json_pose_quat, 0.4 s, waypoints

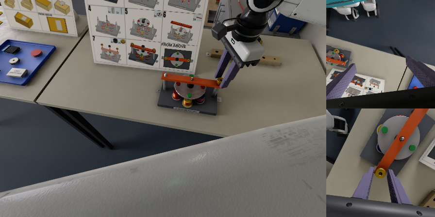R 420 -292 119, 0 0 -100, 100 -2 0, 35. L 397 190 483, 0 0 -100, 0 100 0, 128. Base. Head -14 60. Camera 135 -16 510, 49 -12 -87, -24 -97 0
{"right": {"position": [0.420, -0.292, 0.119], "rotation": [0.000, -0.712, -0.702, 0.001], "gripper": 0.035}, "left": {"position": [0.397, 0.190, 0.483], "rotation": [0.000, -0.001, 1.000, -0.001], "gripper": 0.128}, "base": [0.000, 0.000, 0.000], "head": [-0.237, 1.047]}

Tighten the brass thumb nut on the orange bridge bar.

{"right": {"position": [0.419, -0.291, 0.119], "rotation": [0.000, -0.342, -0.940, 0.000]}}
